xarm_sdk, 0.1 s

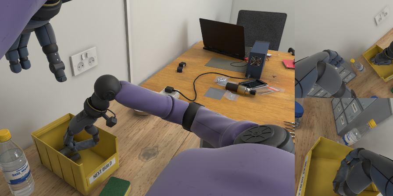R 571 -236 114, 6 -18 -98, 72 68 -8, 46, tips 16 12 105, 26 73 106, 7 73 106. L 471 -79 433, 0 0 -100, -100 0 0, 83, tips 17 11 104, 26 -92 107, 7 -92 107. Camera 115 160 591, 45 -75 -49, -86 -50 -1
right.set_servo_cartesian([571.2, -236.4, 113.7, -175.2, 9.8, 134.2])
right.set_gripper_position(468)
right.move_thumb(16.2, 12.3, 105.2)
right.move_index(26.3, 73.4, 106.5)
right.move_middle(7.2, 73.4, 106.5)
left.set_servo_cartesian([470.9, -79.1, 432.6, 179.9, 0.1, -90.0])
left.set_gripper_position(850)
left.move_thumb(16.8, 10.8, 104.2)
left.move_index(26.3, -91.8, 106.6)
left.move_middle(7.2, -91.8, 106.6)

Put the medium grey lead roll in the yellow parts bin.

right.set_servo_cartesian([569.4, -236.5, 66.1, -174.8, 9.9, 134.3])
right.set_gripper_position(315)
right.move_thumb(18.8, 42.0, 97.7)
right.move_index(26.3, 47.8, 99.4)
right.move_middle(7.2, 57.8, 103.5)
left.set_servo_cartesian([470.7, -78.9, 432.8, 179.9, 0.1, -90.0])
